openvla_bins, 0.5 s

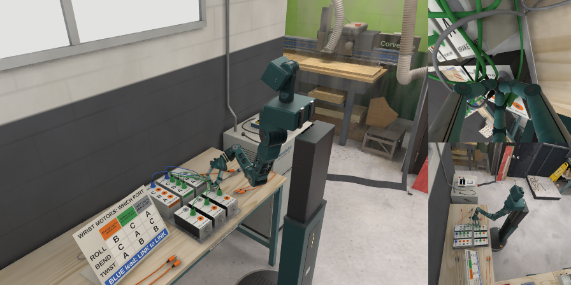R -4 245 1916, -31 94 -11, 95 31 5, 9, tips 0 -15 152, 6 4 148, -13 8 151. Base. Camera 1252, -2 -88 -48

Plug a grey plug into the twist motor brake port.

128 130 129 128 128 128 0 128 128 128 128 128 128 128 127 128 128 128 128
